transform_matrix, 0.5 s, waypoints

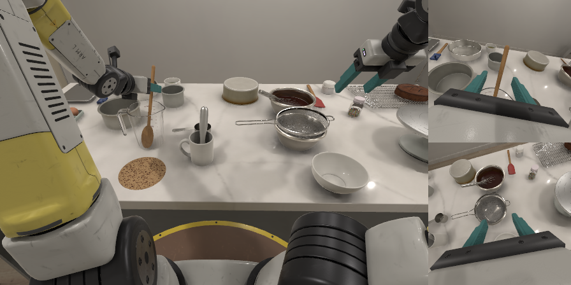R 501 -359 275, 57 0 -82, 0 -100 0, 65. L 671 241 195, 87 -16 -47, -18 -98 0, 65. Camera -50 1 506, 80 1 -60, 1 -100 0
right matrix: 0.819 0.001 0.574 0.501 0.000 -1.000 0.001 -0.359 0.574 -0.001 -0.819 0.275; gripper: 0.065
left matrix: 0.466 -0.176 0.867 0.671 -0.082 -0.984 -0.156 0.241 0.881 0.002 -0.473 0.195; gripper: 0.065

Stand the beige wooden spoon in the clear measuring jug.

left matrix: 0.464 -0.174 0.868 0.654 -0.081 -0.985 -0.154 0.244 0.882 0.002 -0.471 0.206
